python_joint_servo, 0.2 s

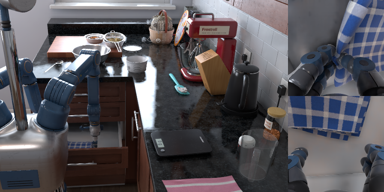R joints 15 68 -22 113 -19 -14 -4, 350 -310 547, 11 0 -99, 99 0 11, 101, tips 0 -63 117, 15 61 118, -16 61 118. L joints -18 90 -7 102 -24 -11 132, 333 -65 510, -1 -31 -95, 0 -95 31, 0, tips 0 14 116, 17 -9 119, -16 -9 120. Torso joints 83. Camera -1348 -396 1664, 89 -11 -44, -11 -99 3
right.servo_j([0.268, 1.179, -0.390, 1.980, -0.326, -0.242, -0.073])
right.gripper.move(0.101)
right.move_thumb(0.000, -0.063, 0.117)
right.move_index(0.015, 0.061, 0.118)
right.move_middle(-0.016, 0.061, 0.118)
left.servo_j([-0.322, 1.563, -0.115, 1.778, -0.422, -0.199, 2.308])
left.gripper.move(0.000)
left.move_thumb(0.000, 0.014, 0.116)
left.move_index(0.017, -0.009, 0.119)
left.move_middle(-0.016, -0.009, 0.120)
torso.move(0.083)

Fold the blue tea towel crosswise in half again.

right.servo_j([0.266, 1.198, -0.385, 1.951, -0.319, -0.230, -0.068])
right.gripper.move(0.087)
right.move_thumb(0.000, -0.054, 0.116)
right.move_index(0.015, 0.052, 0.117)
right.move_middle(-0.016, 0.052, 0.117)
left.servo_j([-0.339, 1.492, -0.111, 1.847, -0.406, -0.196, 2.301])
left.gripper.move(0.036)
left.move_thumb(0.000, 0.030, 0.116)
left.move_index(0.015, -0.031, 0.117)
left.move_middle(-0.015, -0.030, 0.118)
